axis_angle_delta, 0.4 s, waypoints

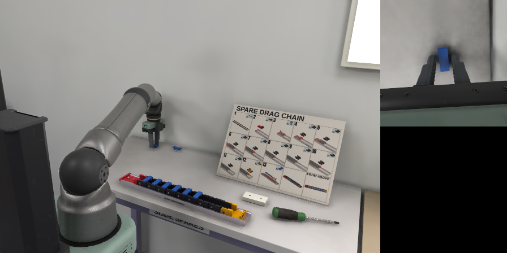R 715 260 17, 0 0 -100, 99 -16 0, 26. Base. Camera -469 -567 603, 83 45 -32, 48 -88 2

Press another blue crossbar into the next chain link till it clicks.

position: 0.0 0.0 -0.1; gripper: 0.0
base: 0.0 0.0 0.0
